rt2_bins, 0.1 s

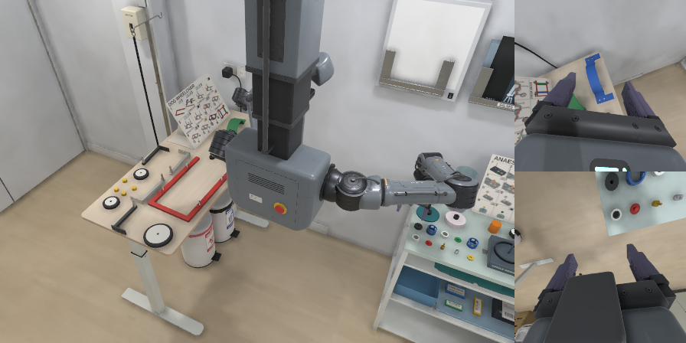R 436 -440 990, 0 0 -100, 0 -100 0, 94. L 648 465 1136, 72 -1 -69, -35 -87 -36, 85. Base. Camera -884 -430 2228, 65 38 -66, 50 -87 -1

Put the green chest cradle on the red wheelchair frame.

0 128 128 121 128 128 128 0 128 128 121 128 128 128 24 128 128 128
